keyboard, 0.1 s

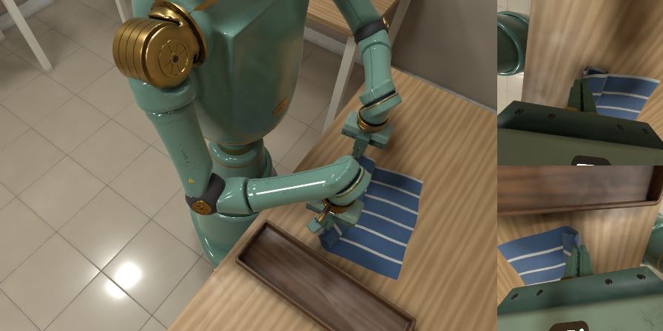R 187 822 363, 0 100 0, -89 0 46, 2. L 295 822 573, 1 100 0, 89 -1 -46, 2. Base. Camera 878, 0 84 54, 100 0 0

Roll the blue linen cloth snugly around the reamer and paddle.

R> d5 r3 s2 j1 L> d5 r3 s3 j1
